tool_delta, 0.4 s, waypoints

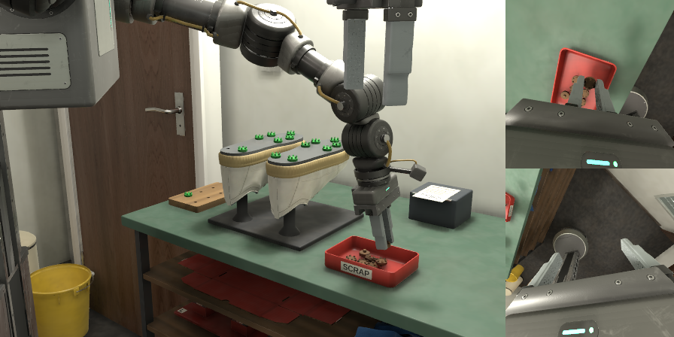R 118 68 560, 0 100 0, 13 0 -99, 110. L 253 432 1025, 19 98 -4, -59 8 -81, 21. Camera 508, 0 26 96, 100 2 0

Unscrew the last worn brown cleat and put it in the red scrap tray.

R500499500 L501500503500500500479
